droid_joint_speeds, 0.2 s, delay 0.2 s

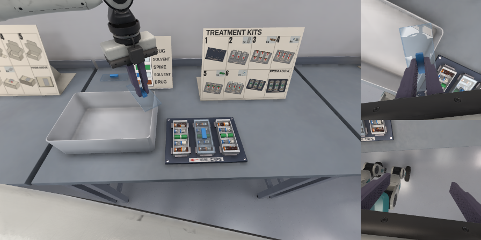R joints 147 72 -105 119 -54 116 -127, 290 -329 322, 0 0 -100, 0 -100 0, 128. L joints 111 40 -105 94 105 -88 97, 487 205 171, 1 1 -100, 71 -70 0, 15. Torso joints 385. Base. Head 10 52. Camera 144 13 487, 60 11 -79, 17 -98 0

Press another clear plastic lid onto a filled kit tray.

[0.01, 0.00, 0.00, 0.00, 0.01, 0.00, 0.00, 0.00, -0.18, -0.47, 0.05, 0.27, -0.15, 0.21, -0.15, 0.95, -0.002, 0.000, 0.000, 0.00, 0.00, 0.00]
